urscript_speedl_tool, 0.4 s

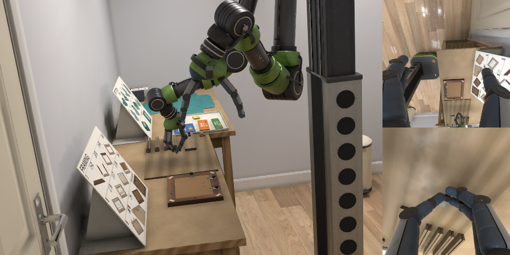R -129 642 1917, -1 100 0, -82 -1 -57, 4, tips 0 -11 145, 12 7 145, -12 11 146. L 18 310 1175, -2 100 -2, -100 -2 8, 126, tips 0 75 145, 12 -74 147, -12 -74 147. Base. Camera 1502, -3 28 96, 99 11 0

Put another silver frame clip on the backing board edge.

speedl(in_tool([0.082, 0.063, 0.000, 0.01, 0.00, 0.68]), a=5) # right
rq_move(255) # right
set_thumb([0.000, 0.000, 0.000]) # right
set_index([0.000, 0.000, 0.000]) # right
set_middle([0.000, 0.000, 0.000]) # right
speedl(in_tool([0.000, 0.000, 0.000, 0.00, 0.00, 0.00]), a=5) # left
rq_move(0) # left
set_thumb([0.000, 0.000, 0.000]) # left
set_index([0.000, 0.000, 0.000]) # left
set_middle([0.000, 0.000, 0.000]) # left
set_base([0.000, 0.000, 0.000])
